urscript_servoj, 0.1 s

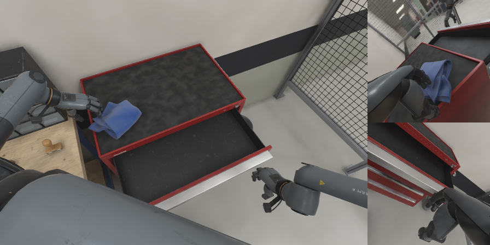R joints 46 63 -95 101 -164 26 -114, 393 -193 901, -7 -6 -100, 86 51 -9, 51, tips 17 13 123, 27 81 125, 6 81 125, -16 82 121. L joints -16 54 14 85 95 -69 -80, 397 531 1021, 10 -1 -100, -60 79 -6, 55, tips 17 -11 124, 27 -83 125, 6 -83 125, -16 -82 121. Torso joints 923. Camera 115 24 1663, 50 18 -84, 34 -94 0
servoj([0.8067, 1.0970, -1.6640, 1.7648, -2.8564, 0.4498, -1.9954]) # right
rq_move(118) # right
set_thumb([0.017, 0.013, 0.123]) # right
set_index([0.027, 0.081, 0.125]) # right
set_middle([0.006, 0.081, 0.125]) # right
set_ring([-0.016, 0.082, 0.121]) # right
servoj([-0.2717, 0.9380, 0.2390, 1.4863, 1.6616, -1.1971, -1.4050]) # left
rq_move(109) # left
set_thumb([0.017, -0.011, 0.124]) # left
set_index([0.027, -0.083, 0.125]) # left
set_middle([0.006, -0.083, 0.125]) # left
set_ring([-0.016, -0.082, 0.121]) # left
set_torso([0.923])

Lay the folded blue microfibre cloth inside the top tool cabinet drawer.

servoj([0.8065, 1.0999, -1.6635, 1.7683, -2.8573, 0.4500, -1.9950]) # right
rq_move(119) # right
set_index([0.027, 0.080, 0.125]) # right
set_middle([0.006, 0.082, 0.125]) # right
set_ring([-0.016, 0.081, 0.121]) # right
servoj([-0.3397, 0.9671, 0.2628, 1.5976, 1.6372, -1.1327, -1.2266]) # left
set_middle([0.006, -0.083, 0.124]) # left
